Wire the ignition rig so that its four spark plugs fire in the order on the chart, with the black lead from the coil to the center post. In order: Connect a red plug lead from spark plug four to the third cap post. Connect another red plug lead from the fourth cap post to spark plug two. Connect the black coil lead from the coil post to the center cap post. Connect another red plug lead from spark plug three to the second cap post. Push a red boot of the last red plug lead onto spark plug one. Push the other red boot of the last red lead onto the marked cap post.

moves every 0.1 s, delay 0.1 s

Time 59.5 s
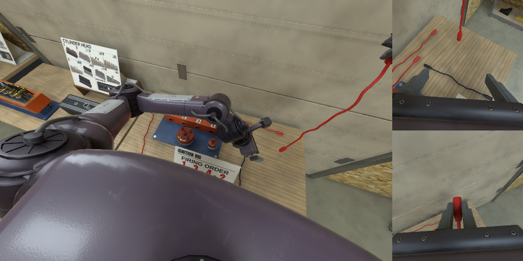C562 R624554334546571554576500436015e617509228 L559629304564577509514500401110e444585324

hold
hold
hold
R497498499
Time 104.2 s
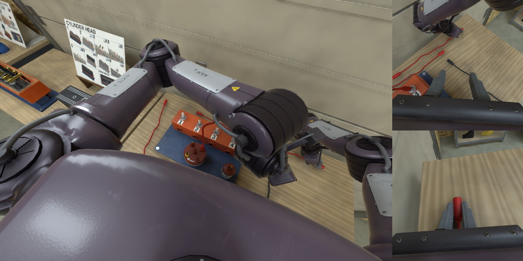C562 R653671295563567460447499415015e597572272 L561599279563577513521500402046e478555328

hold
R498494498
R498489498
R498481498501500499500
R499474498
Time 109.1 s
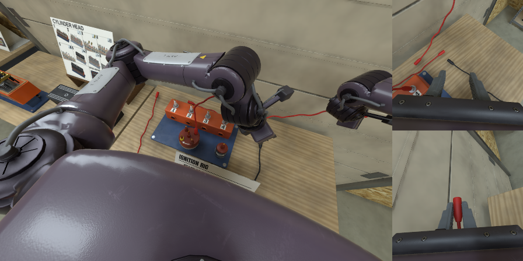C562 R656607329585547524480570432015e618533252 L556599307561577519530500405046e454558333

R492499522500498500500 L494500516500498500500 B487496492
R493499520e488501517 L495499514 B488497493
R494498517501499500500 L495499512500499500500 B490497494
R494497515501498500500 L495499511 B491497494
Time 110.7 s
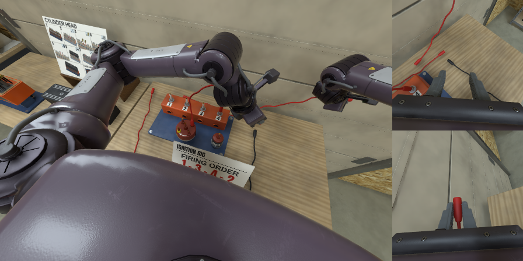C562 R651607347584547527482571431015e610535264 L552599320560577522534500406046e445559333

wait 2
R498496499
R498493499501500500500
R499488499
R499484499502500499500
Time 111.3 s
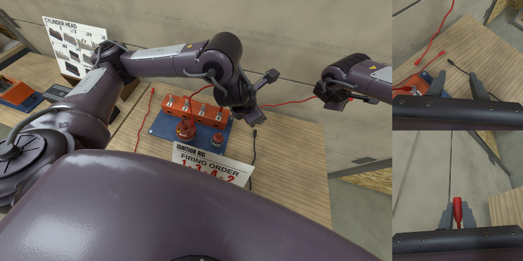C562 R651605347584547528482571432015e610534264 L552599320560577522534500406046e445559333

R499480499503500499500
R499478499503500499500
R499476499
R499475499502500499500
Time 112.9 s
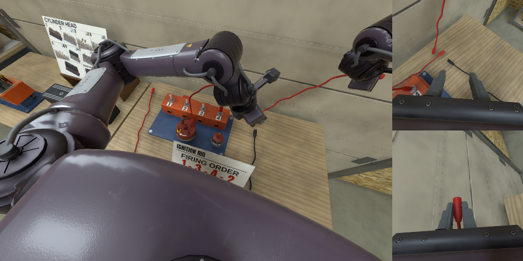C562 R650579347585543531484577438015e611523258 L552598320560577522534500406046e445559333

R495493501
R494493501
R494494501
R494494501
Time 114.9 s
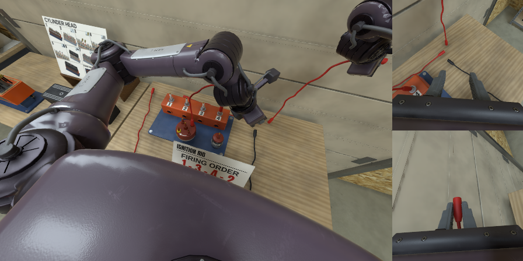C562 R641567351585542532484579440015e605517261 L552598320560577522534500406046e445559333

R498490498e495492500
R498490497501499500500
R498489497
R499488496501499500500e499494497
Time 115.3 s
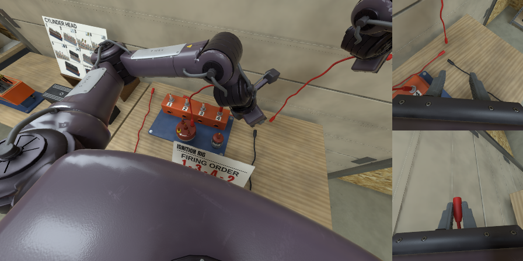C562 R641564351585541533485579441015e604513260 L552599320560577522534500406046e445559333

R498486495501499500500
R497485494501498500500
R497484494501498500500
R498483494501498500500 L499499499
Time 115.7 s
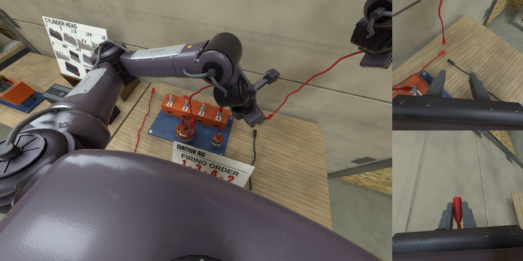C562 R641558349584541535486580441015e605510257 L552599320560577522534500406046e445559333

R498483493501498500500e499490491
R497483492501498500500e496486490
R496481492501498500500
R496481491501497500500
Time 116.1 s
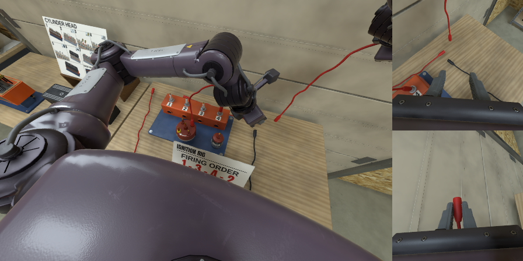C562 R640551347583540539488581442015e605505252 L552599320560577522534500406046e445559333

R497481491501497500500
R497481492501497500500
R497481492502498499500
R497481491502498499500
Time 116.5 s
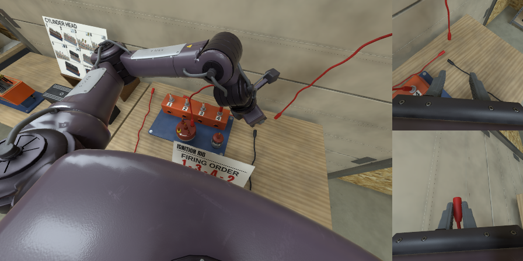C562 R639543343581540543491581443015e607503245 L552599320560577522534500406046e445559333

R496481491501497500500e502495487
R496482491501497500500
R496482491501497500500
R496482491501497500500
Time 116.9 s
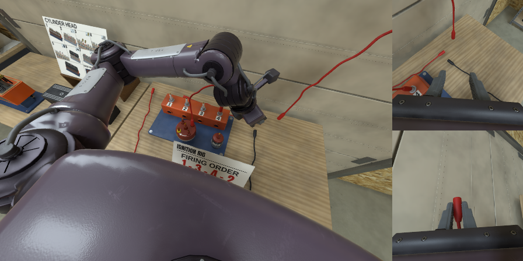C562 R638535340580538547494583444015e608501238 L552599320560577522534500406046e445559333

R496483491501497500500
R497484492501498500500
R496485493501498500500
R496486493501498500500
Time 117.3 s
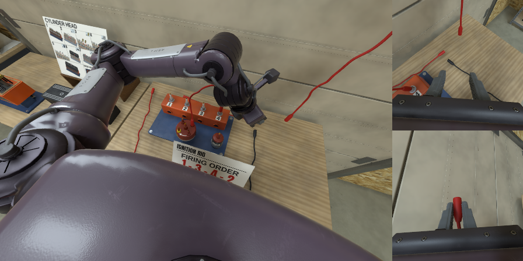C562 R637528337577537551496584445015e610501233 L552599320560577522534500406046e445559333

R496486493501498499500
R497487493501498499500
R497489493501498500500
R497490494
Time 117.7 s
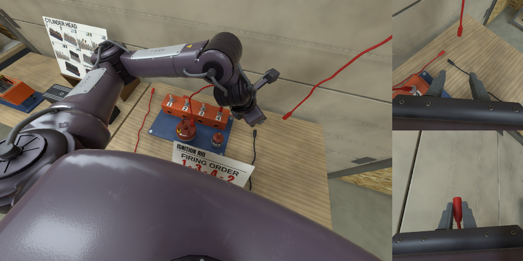C562 R636522334576536554499584446015e611501228 L552599320560577522534500406046e445559333

R497492496501499500500
R498493497e499498497
R498495497500499500500
R497496497
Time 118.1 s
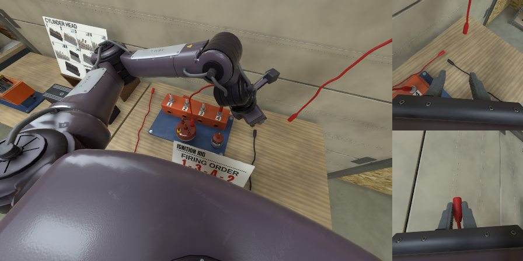C562 R636519332575535556499585447015e611500226 L552599320560577522534500406046e445559333

hold
hold
hold
hold
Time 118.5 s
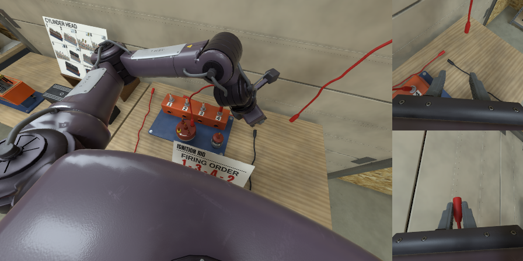C562 R636518332575536556500585447015e611500225 L552599320560577522534500406046e445559333

hold
R498499500
hold
R498499499
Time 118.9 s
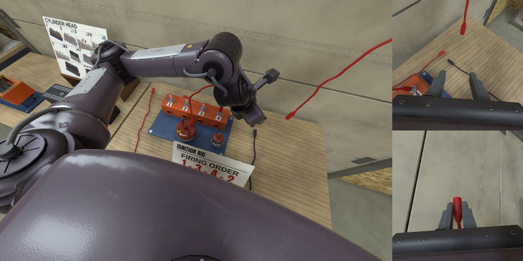C562 R636518332575536556500585447015e611500225 L552599320560577522534500406046e445559333

hold
hold
hold
R498499499
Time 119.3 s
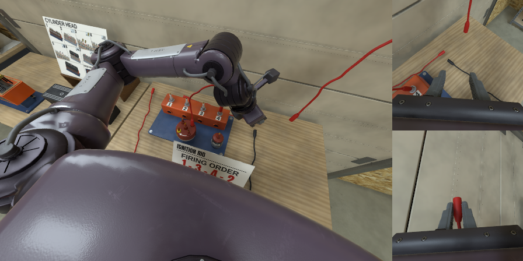C562 R636518332575536556500585447015e611500225 L552599320560577522534500406046e445559333

hold
hold
hold
hold
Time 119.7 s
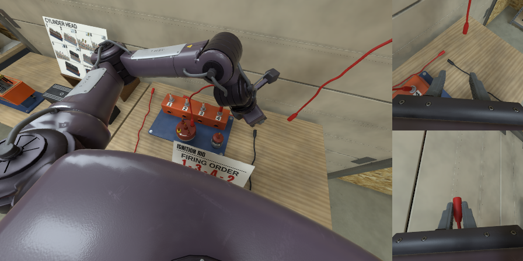C562 R636518332575536556500585447015e611500225 L552599320560577522534500406046e445559333

hold
hold
hold
hold
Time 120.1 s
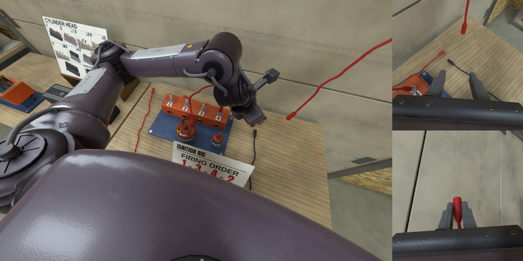C562 R636518332575536556500585447015e611500225 L552599320560577522534500406046e445559333

hold
hold
hold
hold
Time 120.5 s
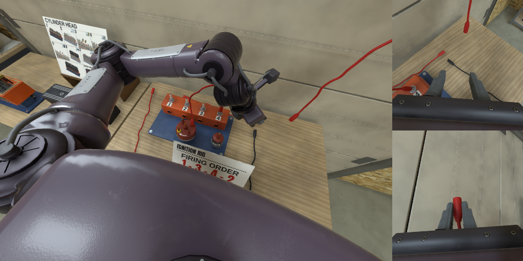C562 R636518332575536556500585447015e611500225 L552599320560577522534500406046e445559333

hold
hold
hold
hold
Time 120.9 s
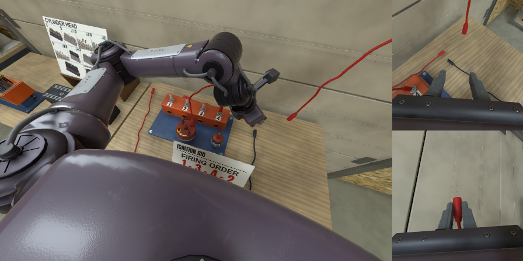C562 R636518332575536556500585447015e611500225 L552599320560577522534500406046e445559333

hold
hold
hold
hold
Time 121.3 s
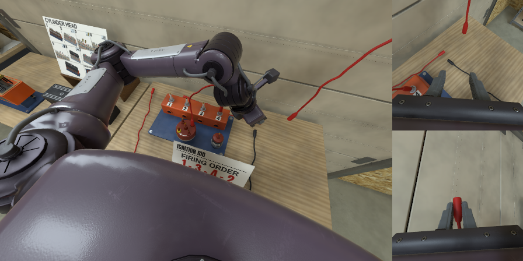C562 R636518332575536556500585447015e611500225 L552599320560577522534500406046e445559333

hold
hold
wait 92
L502501500
L506503501e505497501
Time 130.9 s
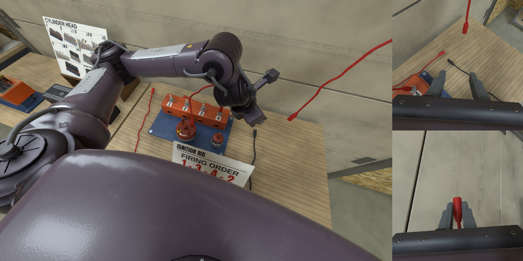C562 R636518332575536556500585447015e611500225 L553599320560577522534500406046e445559333

L513507502
L519509504
L522511504
L522511504
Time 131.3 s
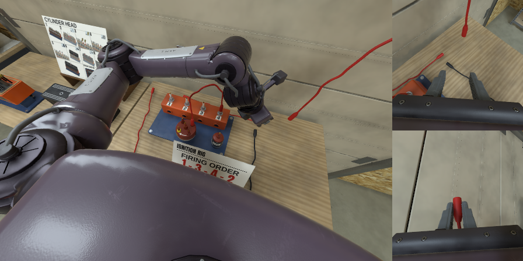C562 R636518332575536556500585447015e611500225 L560602322560577522534500406046e449559333

L522511504
L523511504
L523511504500500499500
L522511504e516503496
